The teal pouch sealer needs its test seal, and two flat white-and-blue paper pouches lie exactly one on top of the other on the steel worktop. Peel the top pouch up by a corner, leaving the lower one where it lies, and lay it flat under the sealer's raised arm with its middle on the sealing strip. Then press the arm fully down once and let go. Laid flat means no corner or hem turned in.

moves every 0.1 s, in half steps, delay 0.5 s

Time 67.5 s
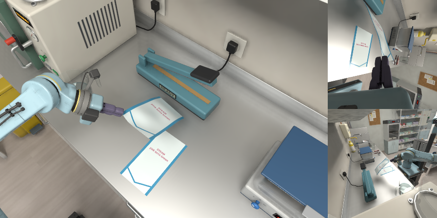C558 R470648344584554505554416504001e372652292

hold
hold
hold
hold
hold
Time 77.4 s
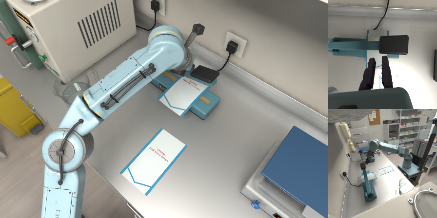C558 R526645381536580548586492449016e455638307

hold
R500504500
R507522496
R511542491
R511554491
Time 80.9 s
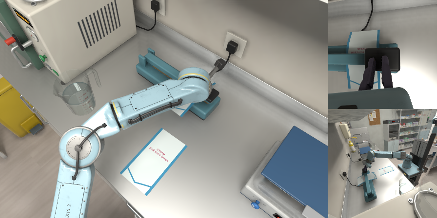C558 R537673378534578553584500446016e449645313

R497476503
R494450506
R492436509
R487426513
R485420516
R482422513
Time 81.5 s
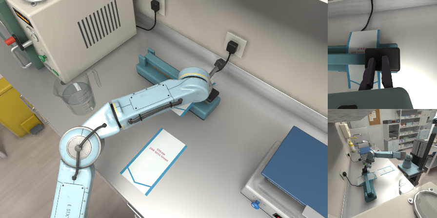C558 R537671378533579552584500446016e450644312

R480430506
R477446483
R475462465
R481478473
R494494492
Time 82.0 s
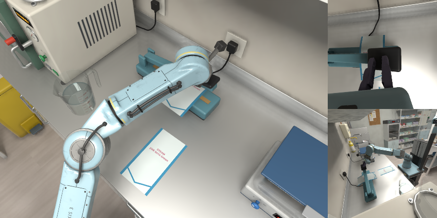C558 R534654381533579552584500446016e456640308

hold
hold
R481494468500500500540e457472484
R461490437500500500540
R445482422500500500540
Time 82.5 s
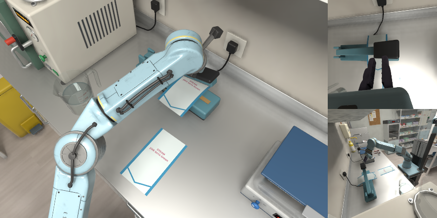C558 R528643377533579552584500446016e452635306

R453488427499500501540
R461490437499500501538
R468490447
R483496472
hold
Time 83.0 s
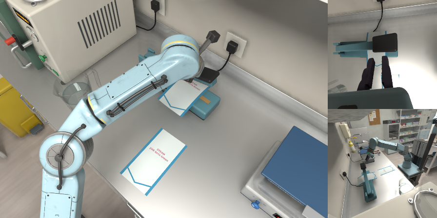C558 R523641368533579552584500446028e438627300

R500500500
hold
hold
hold
hold
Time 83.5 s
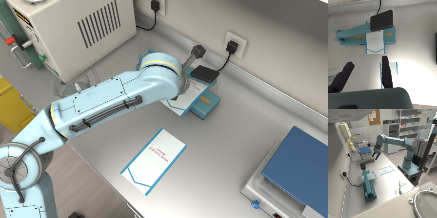C558 R515639355533579552584500446072e428621294

hold
hold
hold
hold
hold
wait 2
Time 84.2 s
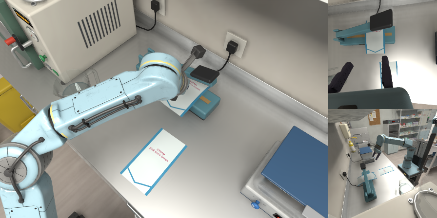C558 R515639355533579552584500446072e428621294

hold
hold
hold
hold
hold
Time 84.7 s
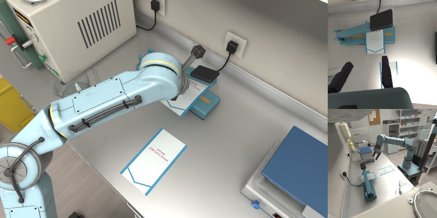C558 R515639355533579552584500446072e428621294

hold
hold
hold
hold
hold
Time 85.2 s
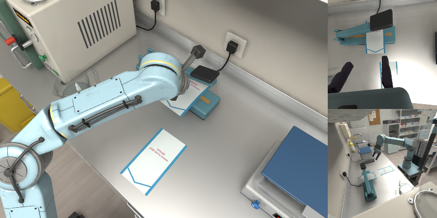C558 R515639355533579552584500446072e428621294

done
